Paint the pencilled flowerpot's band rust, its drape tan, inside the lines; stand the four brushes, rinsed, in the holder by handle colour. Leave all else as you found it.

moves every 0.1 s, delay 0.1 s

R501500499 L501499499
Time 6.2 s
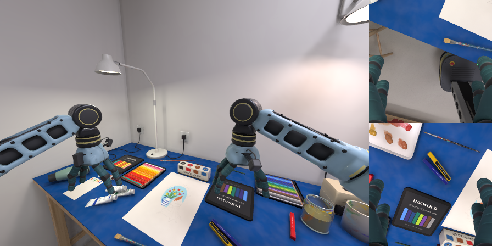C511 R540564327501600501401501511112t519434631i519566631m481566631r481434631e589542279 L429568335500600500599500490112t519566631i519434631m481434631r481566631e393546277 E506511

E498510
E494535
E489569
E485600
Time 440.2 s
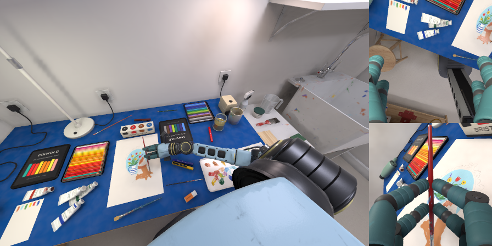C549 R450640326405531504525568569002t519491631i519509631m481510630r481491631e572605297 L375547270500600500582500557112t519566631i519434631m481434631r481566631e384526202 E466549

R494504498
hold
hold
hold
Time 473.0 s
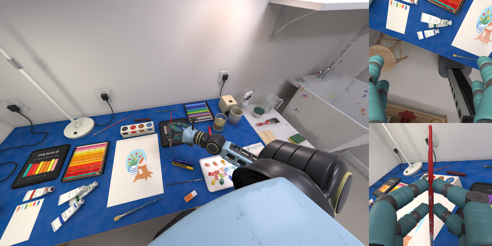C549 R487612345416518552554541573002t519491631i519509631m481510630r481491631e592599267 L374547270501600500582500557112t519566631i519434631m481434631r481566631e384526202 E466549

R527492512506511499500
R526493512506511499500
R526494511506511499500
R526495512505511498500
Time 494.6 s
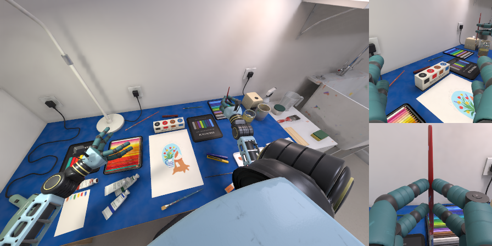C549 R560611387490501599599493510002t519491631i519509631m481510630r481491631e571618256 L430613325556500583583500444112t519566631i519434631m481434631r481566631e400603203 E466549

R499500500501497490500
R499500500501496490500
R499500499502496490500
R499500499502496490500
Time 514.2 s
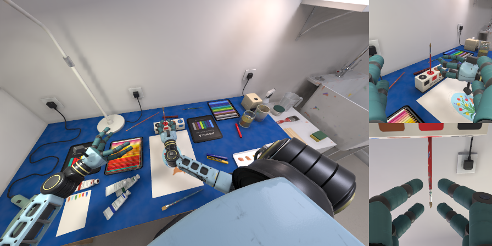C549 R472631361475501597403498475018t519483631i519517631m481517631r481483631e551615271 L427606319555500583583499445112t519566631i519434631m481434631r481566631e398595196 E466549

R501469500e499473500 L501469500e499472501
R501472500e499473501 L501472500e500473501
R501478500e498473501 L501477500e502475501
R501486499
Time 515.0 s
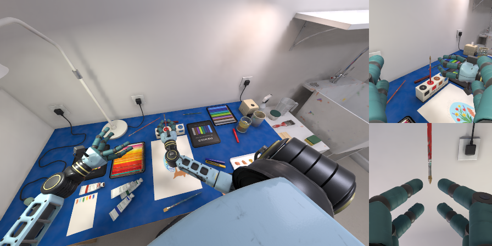C549 R473636365475501597403498475018t519483631i519517631m481517631r481483631e553621275 L429612322555500583583499445112t519566631i519434631m481434631r481566631e401601200 E466549

Rt500494502i500506502m500506502r500494502
Rt500479504i500521504m500521504r500479504
Rt500464503i500536503m500536503r500462503
Rt500462499i500539499m500540499r500458499
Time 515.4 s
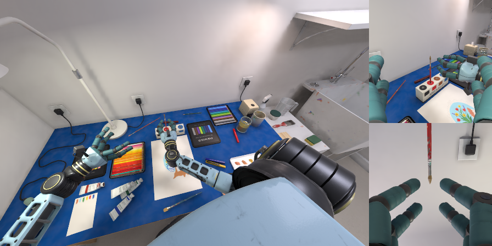C549 R473636365475501597403498475042t519470635i519528634m481528634r481472634e553621275 L429611322555500583583500445112t519566631i519434631m481434631r481566631e401601200 E466549

Rt500471496i500532496m500532496r500468496 L500499499
hold
hold
Rt500498499 L501499499
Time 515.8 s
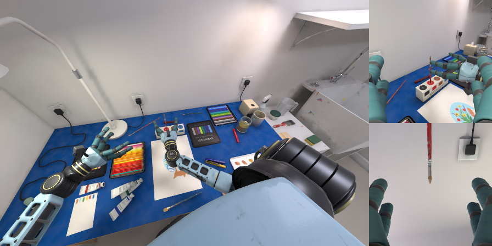C549 R473636365475501597403498475112t519435632i519564632m481564632r481436632e553621275 L429611322555500583583499445112t519566631i519434631m481434631r481566631e401601200 E466549

Rt500504499i500496499m500497499r500504499
R502499499499500501500t500511500i500489500m500489500r500512500
R504499498497500503500t500511500i500489500m500489500
R508498495494499506500t500511500i500489500m500489500r500511500
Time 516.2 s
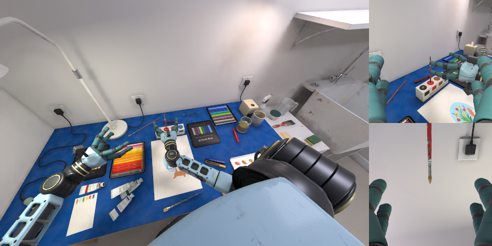C549 R474636365475502597403498475100t519442632i519559631m481559632r481442631e554621274 L429611322555500583583499445112t519566631i519434631m481434631r481566631e401601200 E466549

R512498493491498509500t500511500i500489500m500490500r500511500
R515498491488497511500t500511497i500489498m500490499r500511498
R518499490486496513500t500511491i500489493m500489494r500511493
R520499489484496514500t500515484i500487486m500489488r500513486
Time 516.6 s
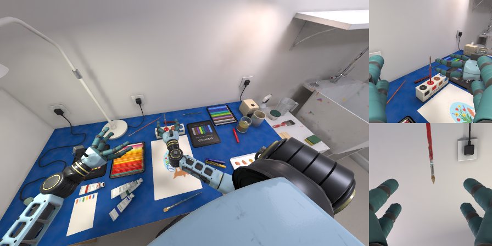C549 R477636363472510595405485474073t519456630i519545631m481547631r481455631e559621270 L429611322555500583583500445112t519566631i519434631m481434631r481566631e401601200 E466549

R521499488483497515500t500514484i500484483m500484483r500515483
R521499488483497515500t500511488i500487486m500486485r500513486e528490493
R521500488483498514500t500508492i500491489m500489488r500509489
R521501489483498513500t500508496i500492494m500492493r500508494
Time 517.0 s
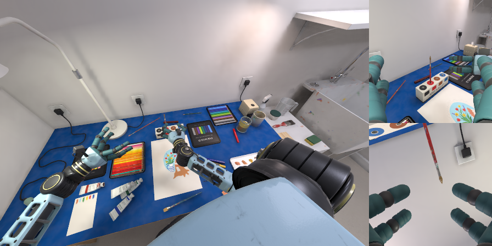C549 R484636359465523591410464475040t519473612i519529614m481529615r481471614e569618267 L429611322555500583583500445112t519566631i519434631m481434631r481566631e401601200 E466549

R520503489483499513500t500509498i500492497m500492496r500508497
R520503489482500512500t500506499i500491498m500491498r500509498
R520503488482500512500t500502499i500497499m500499499r500500499
R520503488482500511500t500504499i500495498m500498498r500502498
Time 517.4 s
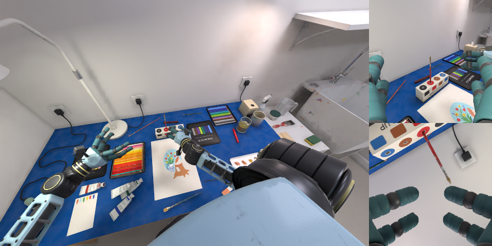C549 R490638355460536584417447483022t519482609i519520609m481520610r481480609e578614267 L429612322555500583583500445112t519566631i519434631m481434631r481566631e401601200 E466549

R520503488482501511500t500501500i500499499m500499499r500501499
R520503488482501510500t500502499i500496498m500495498r500505498
R520503487482502509500t500501499i500496498m500494498r500506498
R519503488482502508500t500500501i500500501m500500501r500500501
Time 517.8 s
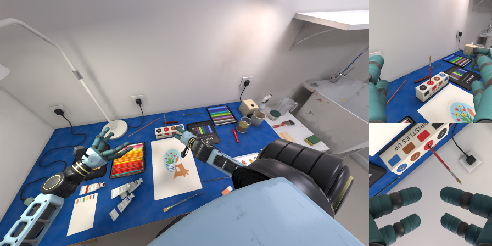C549 R497639351455547576424435496017t519484608i519517608m481518608r481482608e587609268 L429612322555500583583500445112t519566631i519434631m481434631r481566631e401601200 E466549

R519503488482502508500t500502500i500499500m500499500r500501500
R518503488483503508500t500499501i500501502m500500502r500500502
R518503488483503507500
R518503487483504506500m500500501r500500501
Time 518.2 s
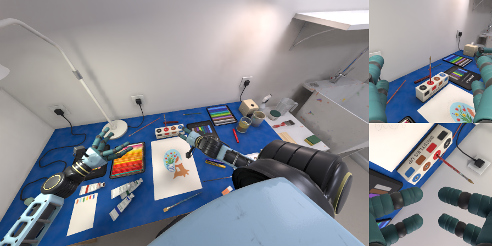C549 R503641347452558566431429513016t519484609i519516608m481517608r481483608e594603269 L429612322555500583583500445112t519566631i519434631m481434631r481566631e401601200 E466549

R517503487483504505500
R517504487483504505500
R517504487483505504500
R517504486483505504500
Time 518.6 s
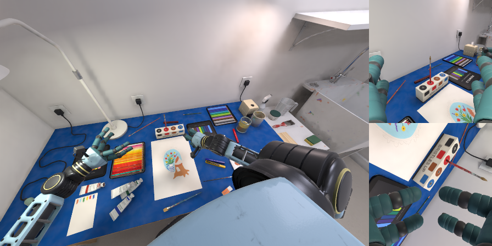C549 R509642343451567556437429530017t519483609i519516609m481516609r481484609e600596270 L429612322555500583583500445112t519566631i519434631m481434631r481566631e401601200 E466549

R516504486483505503500
R515504486484505502500
R515504486484506502500
R515505487485506502500
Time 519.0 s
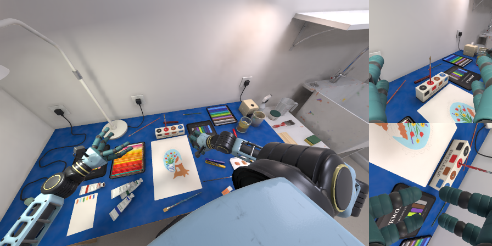C549 R514644338452575545441434547017t519483609i519516609m481516609r481484609e604592270 L429612322555500583583500445112t519566631i519434631m481434631r481566631e401601200 E466549

R516505487485507501500
R516505487485507500500
R515505487485507500500
R515505486486507499500e505491500
